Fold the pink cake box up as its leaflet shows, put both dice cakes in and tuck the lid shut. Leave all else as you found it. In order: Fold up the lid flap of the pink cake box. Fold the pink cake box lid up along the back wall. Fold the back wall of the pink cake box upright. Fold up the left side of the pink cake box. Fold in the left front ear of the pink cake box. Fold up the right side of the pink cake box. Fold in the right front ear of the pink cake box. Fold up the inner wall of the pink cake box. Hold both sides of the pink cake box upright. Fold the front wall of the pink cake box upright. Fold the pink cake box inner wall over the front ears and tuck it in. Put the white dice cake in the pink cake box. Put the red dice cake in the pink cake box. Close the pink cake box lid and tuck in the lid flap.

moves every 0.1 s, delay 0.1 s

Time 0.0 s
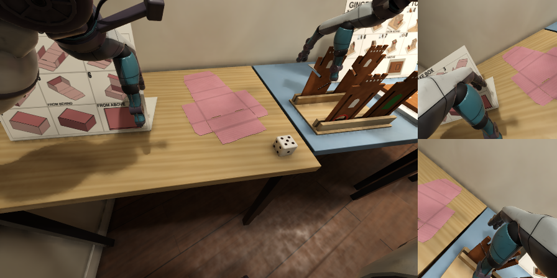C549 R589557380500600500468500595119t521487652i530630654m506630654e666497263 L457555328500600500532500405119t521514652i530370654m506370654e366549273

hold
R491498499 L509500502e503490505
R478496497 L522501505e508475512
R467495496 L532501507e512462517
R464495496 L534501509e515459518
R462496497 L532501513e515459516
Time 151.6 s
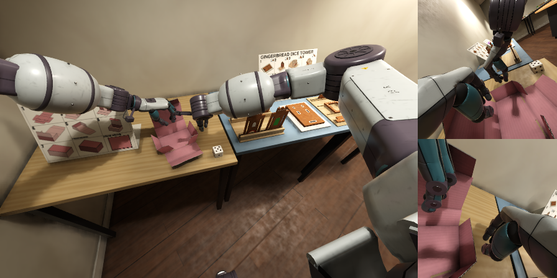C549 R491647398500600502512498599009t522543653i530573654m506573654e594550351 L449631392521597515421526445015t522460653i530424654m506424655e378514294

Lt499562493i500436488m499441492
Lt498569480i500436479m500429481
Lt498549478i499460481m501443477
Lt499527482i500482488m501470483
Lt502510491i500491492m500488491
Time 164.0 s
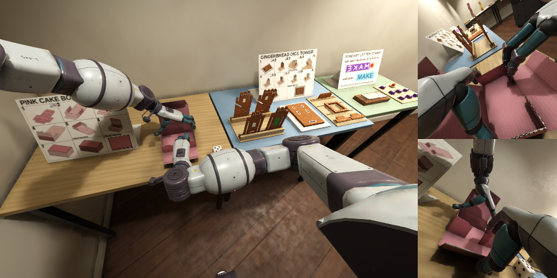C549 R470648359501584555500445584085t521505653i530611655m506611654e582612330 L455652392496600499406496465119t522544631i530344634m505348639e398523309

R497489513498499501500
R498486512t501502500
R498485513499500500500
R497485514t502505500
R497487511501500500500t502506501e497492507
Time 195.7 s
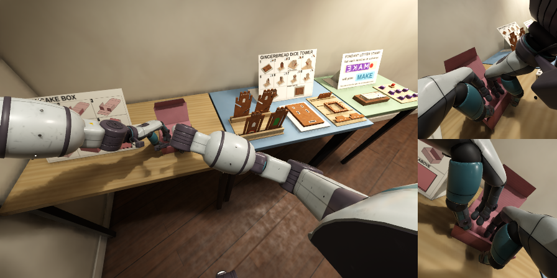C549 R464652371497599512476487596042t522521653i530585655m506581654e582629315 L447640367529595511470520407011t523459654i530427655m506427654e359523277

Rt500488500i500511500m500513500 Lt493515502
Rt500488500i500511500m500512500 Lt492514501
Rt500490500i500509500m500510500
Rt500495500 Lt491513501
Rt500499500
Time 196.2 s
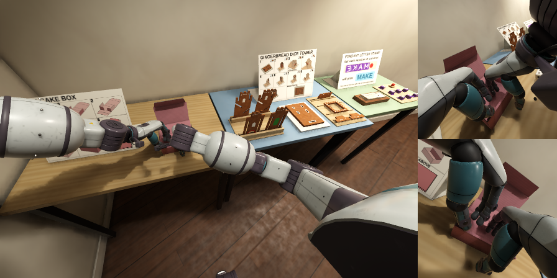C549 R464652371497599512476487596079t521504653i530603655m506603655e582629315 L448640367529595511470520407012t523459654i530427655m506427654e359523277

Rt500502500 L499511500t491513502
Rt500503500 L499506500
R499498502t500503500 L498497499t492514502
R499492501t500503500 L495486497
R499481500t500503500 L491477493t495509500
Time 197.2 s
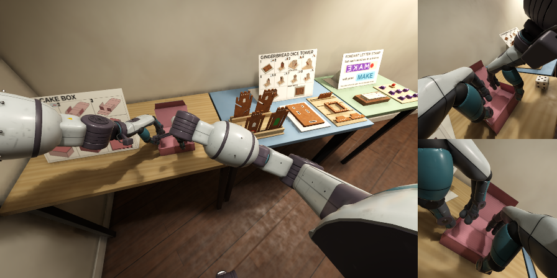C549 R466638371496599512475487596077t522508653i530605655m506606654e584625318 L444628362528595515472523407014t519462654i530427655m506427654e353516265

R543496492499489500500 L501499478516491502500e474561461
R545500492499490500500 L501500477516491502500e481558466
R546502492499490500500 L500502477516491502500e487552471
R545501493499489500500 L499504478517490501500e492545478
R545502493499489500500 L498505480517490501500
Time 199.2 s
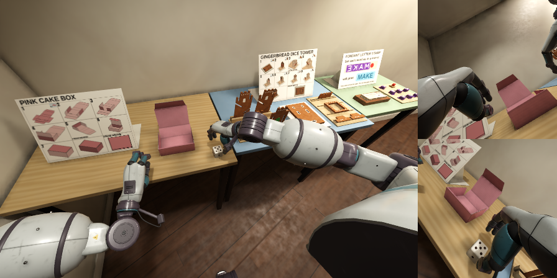C549 R511641364494599509442489581076t522509653i530605655m506606654e639599300 L438630332490550586506587450010t521457654i530427655m506427654e345577241

R497512498500515500500
R495517498500520500500t500501500
R495519498500520499500
R496520499500515499500
R498519500500508499500
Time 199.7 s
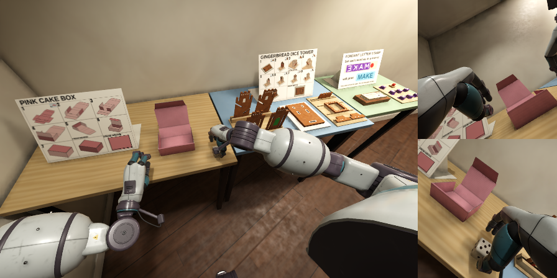C549 R509647363495599510463489592075t522510653i530605655m506606654e631610298 L438630332490550586506587450010t521457654i530427655m506427654e345577241

R500515500e496506498
R501510500e500501499
R501505500e501500499
Re500500499
hold
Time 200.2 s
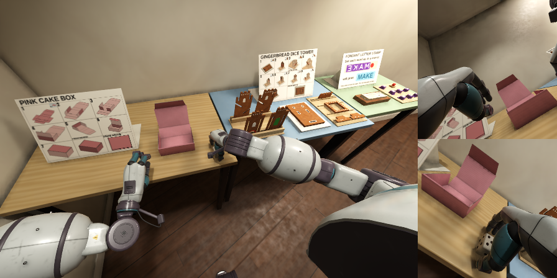C549 R509653363497599510470490595075t522510653i530605655m506606654e628614296 L438630332490550586506587450010t521457654i530427655m506427654e345577241

R500500500500501500500
hold
hold
Rt500504500i500497500m500497500
Rt500507500i500494500m500493500
Rt500510500i500491500m500490500
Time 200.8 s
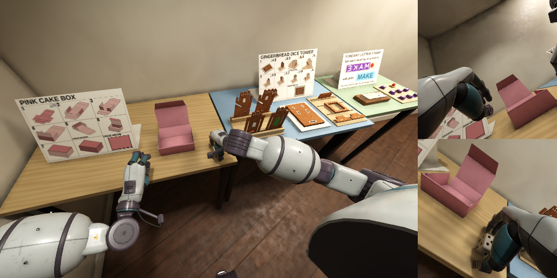C549 R509653363497599510471490595074t522510653i530605655m506606654e628615296 L438630332490550586506587450010t521457654i530427655m506427654e345577241

Rt499511500i500489500m500489500
Rt499510500i500489500m500489500
Rt500509500i500489500m500489500
Rt500508500i500494500m500495500
Rt500502500i500496500m500496500
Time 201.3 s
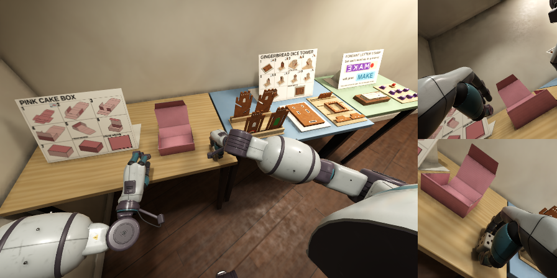C549 R509653363497599510471490595044t521525653i530589655m506589655e628615296 L438630332490550586506587450010t521457654i530427655m506427654e345577241

Ri500497499m500499499
Rt501505499i500494499m500498499
Rt501510498i500493498m500497499
Rt501511498
Rt501512498i500491498m500495499
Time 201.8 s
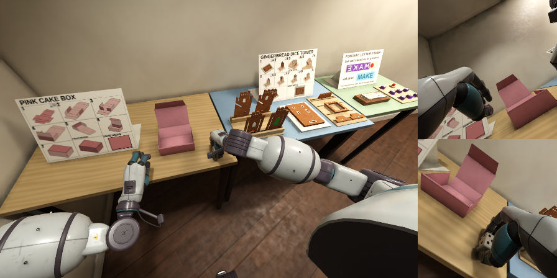C549 R509653363497599510471490595040t521526653i530586654m506587654e628615296 L438630332490550586506587450010t521457654i530427655m506427654e345577241

hold
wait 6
R500479500
R498458501
R488448505e486493526
R476457510e470502531
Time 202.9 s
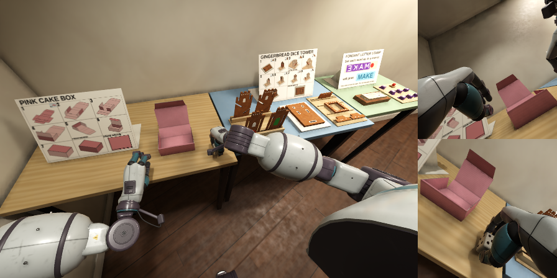C549 R509645363497599510471489595039t522526653i530586654m506586654e628613298 L438630332490550586506587450010t521457654i530427655m506427654e345577241

R463474518499501499500e454512533
R454488524499503499500e444517532
R449499526e440517530
R449501527499502500500e441513527
R450499527499502500500e443509524
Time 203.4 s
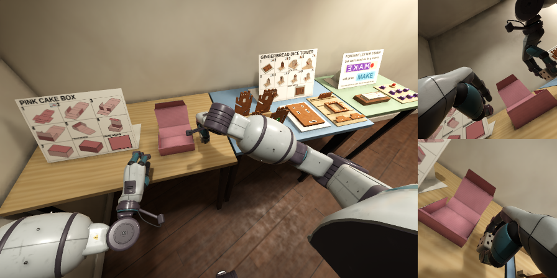C549 R493634371497600509473491596039t522526653i530586654m506586654e606618314 L438631332490550586506587450010t521457654i530427655m506427654e345577241

R451499526499503500500e445505522
R453506524e449504517
R458517523500502500500e458505510
R472534515e476510498
R488546507e493514488
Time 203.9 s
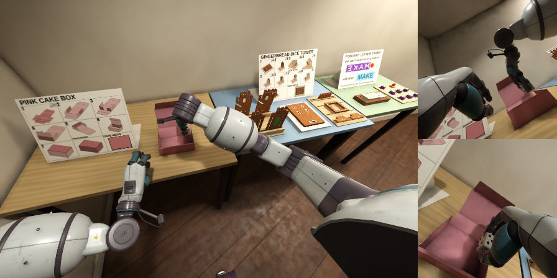C549 R467636385499600506477494597039t522526653i530586654m506586654e579621324 L438630332490550586506587450010t521457654i530427655m506427654e345577241

R499542500e504514486
R502525499e506508490
R502512500
R501508500
hold
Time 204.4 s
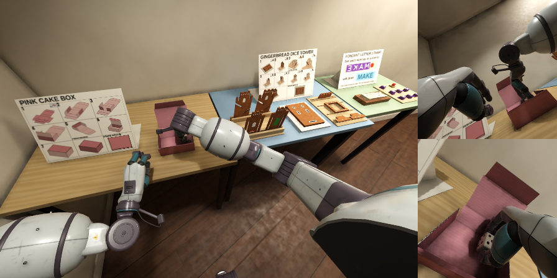C549 R463652386499600506477493597039t522526653i530586654m506586654e577626320 L438630332490550586506587450010t521457654i530427655m506427654e345577241

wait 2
Rt500509498i499494499m500497499 L500500500
Rt500503500i500498500m500499500
Rt500499500i500501500m500501500
hold
Ri500501500m500501500
Rt500499500i500501500m500501500
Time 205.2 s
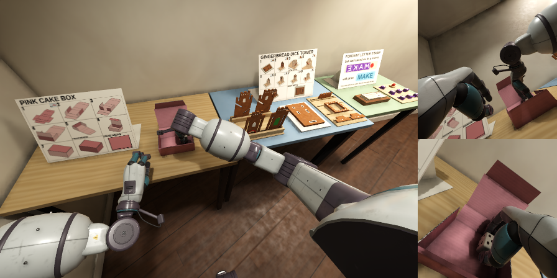C549 R463653386498600507477493597042t521525653i530587655m506587654e577626319 L438631332490550586506587450010t521457654i530427655m506427654e345577241

Rt500497500i500503500m500503500
Rt500493500i500509500m500508500
Rt500495500i500507500m500507500
Rt500498500
Rt500501500
hold
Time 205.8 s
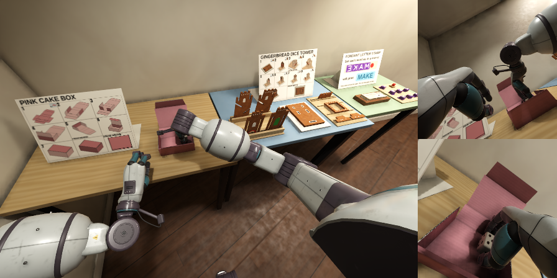C549 R464653386498600507477493597055t521519653i530595655m506595654e577626319 L438630332490550586506587450010t521457654i530427655m506427654e345577241

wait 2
R500497500
R501478499
R502458497
R509447497500498500500e505483516
R517452496499495499500e515481514
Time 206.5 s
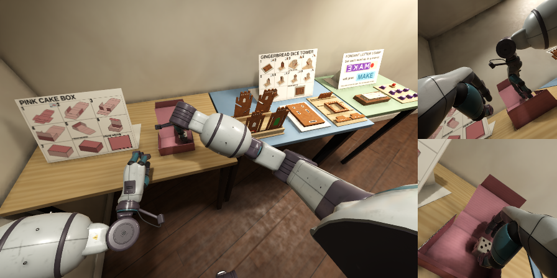C549 R464642386498600507477493597054t521520653i530595655m506595654e577624321 L438630332490550586506587450010t521457654i530427655m506427654e345577241

R529459499499492499500e528480510
R537466500499489500500e539479504
R543471503499487499500
R543472507499486499500
R541474516499485498500
